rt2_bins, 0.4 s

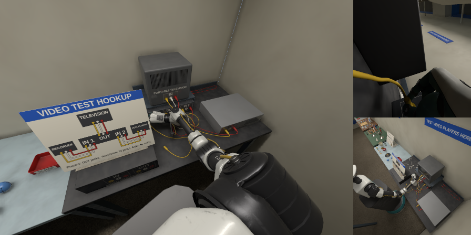R 622 -255 46, 77 20 -61, 22 81 54, 0, tips 17 36 124, 18 57 125, 6 45 63, -10 43 56, -22 42 51. Base. Head -38 45. Camera 65 -54 669, 54 -43 -72, -62 -79 1

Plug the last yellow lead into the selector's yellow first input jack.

0 130 127 129 128 128 128 255 128 128 128 128 128 128 128 128 128 128 128 128 128 128 128 128 128 128 128 128
